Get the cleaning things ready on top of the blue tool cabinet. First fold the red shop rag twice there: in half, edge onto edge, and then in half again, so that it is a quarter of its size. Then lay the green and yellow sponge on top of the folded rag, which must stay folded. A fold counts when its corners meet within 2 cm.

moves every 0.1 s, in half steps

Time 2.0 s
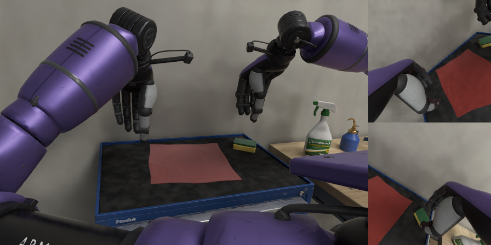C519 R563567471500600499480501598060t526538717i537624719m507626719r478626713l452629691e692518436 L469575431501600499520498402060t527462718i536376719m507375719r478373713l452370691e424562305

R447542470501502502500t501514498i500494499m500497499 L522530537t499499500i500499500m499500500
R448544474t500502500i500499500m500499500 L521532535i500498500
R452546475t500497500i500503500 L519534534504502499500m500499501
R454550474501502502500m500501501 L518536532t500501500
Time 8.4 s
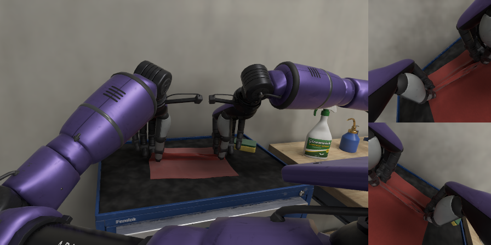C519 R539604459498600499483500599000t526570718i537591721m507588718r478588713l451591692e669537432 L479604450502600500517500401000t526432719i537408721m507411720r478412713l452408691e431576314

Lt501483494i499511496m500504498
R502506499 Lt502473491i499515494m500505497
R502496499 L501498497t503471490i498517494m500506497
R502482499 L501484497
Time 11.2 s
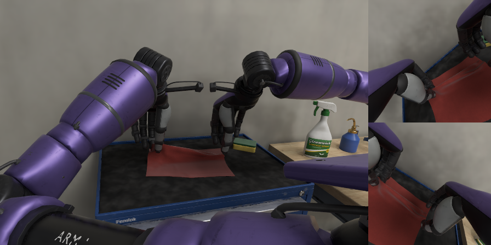C519 R540595460498600499483500599052t526543718i536621719m507621719r478622713l452625691e669531432 L479595450502600500517500401000t526430718i536407721m507412719r478412713l452408691e431573317

hold
R501498496
R502498493
R501498491
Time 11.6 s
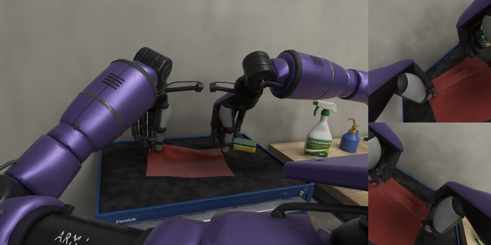C519 R540595459498600499483500599052t526543718i536621719m507621719r478622713l452625691e669531432 L479595450502600500517500401000t526430718i536407721m507412719r478412713l452408691e431573317

R502498493e491520499
R502498493 Le507500514
R502500493
R502498493
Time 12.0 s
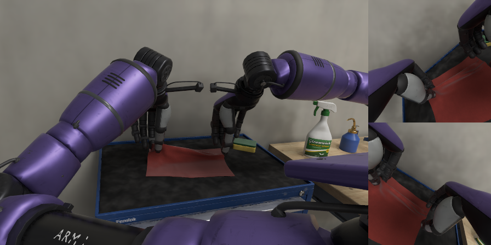C519 R540595458498600500483500599052t526543718i536621719m507621719r478622713l452625691e669532432 L479595450502600500517500401000t526430718i536407721m507412719r478412713l452408691e431572317

R502498493
hold
hold
hold
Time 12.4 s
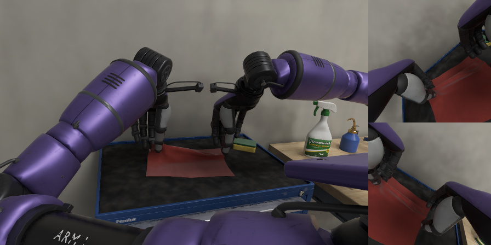C519 R540595458498600499483500599052t526543718i536621719m507621719r478622713l452625691e669532432 L479595450502600500517500401000t526430718i536407721m507412719r478412713l452408691e431572317

hold
hold
hold
hold
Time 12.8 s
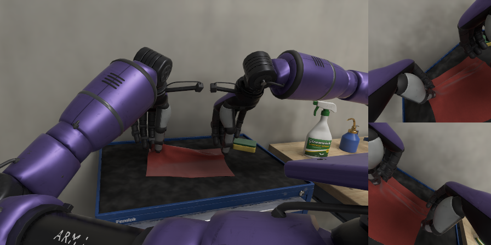C519 R540595458498600499483500599052t526543718i536621719m507621719r478622713l452625691e669532432 L479595450502600500517500401000t526430718i536407721m507412719r478412713l452408691e431572317

hold
hold
hold
hold
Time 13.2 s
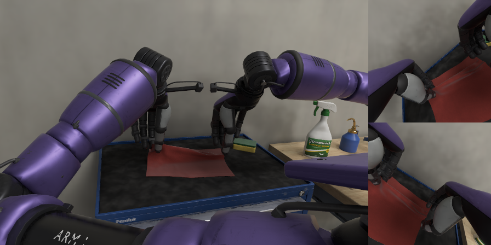C519 R540595458498600499483500599052t526543718i536621719m507621719r478622713l452625691e669532432 L479595450502600500517500401000t526430718i536407721m507412719r478412713l452408691e431572317

hold
hold
hold
hold
